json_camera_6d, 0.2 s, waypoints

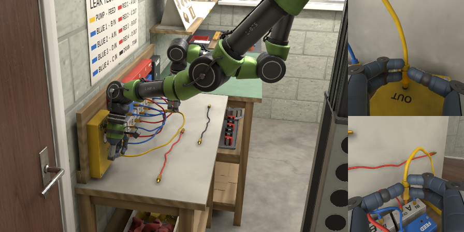R -1 -14 1528, -12 99 -11, -16 -12 -98, 4, tips 0 -11 126, 12 10 131, -12 10 131. L -195 141 1415, 0 78 62, -27 60 -75, 4, tips 0 10 126, 12 -11 130, -12 -12 130. Base. Camera 1614, 2 -92 -40
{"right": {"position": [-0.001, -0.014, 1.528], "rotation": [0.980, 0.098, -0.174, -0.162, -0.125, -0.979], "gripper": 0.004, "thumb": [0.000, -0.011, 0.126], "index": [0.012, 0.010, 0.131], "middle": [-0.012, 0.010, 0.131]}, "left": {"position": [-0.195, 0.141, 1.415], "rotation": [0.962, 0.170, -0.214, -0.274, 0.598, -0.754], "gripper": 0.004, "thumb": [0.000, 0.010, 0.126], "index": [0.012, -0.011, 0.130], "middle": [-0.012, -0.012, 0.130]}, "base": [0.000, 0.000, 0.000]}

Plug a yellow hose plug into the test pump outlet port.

{"right": {"position": [0.000, -0.014, 1.528], "rotation": [0.980, 0.098, -0.173, -0.161, -0.125, -0.979], "gripper": 0.000, "thumb": [0.000, -0.002, 0.121], "index": [0.012, 0.000, 0.125], "middle": [-0.012, 0.000, 0.124]}, "left": {"position": [-0.202, 0.140, 1.416], "rotation": [0.961, 0.201, -0.192, -0.276, 0.599, -0.751], "gripper": 0.000, "thumb": [0.000, 0.002, 0.121], "index": [0.012, -0.001, 0.124], "middle": [-0.012, -0.002, 0.124]}, "base": [0.000, 0.001, 0.000]}
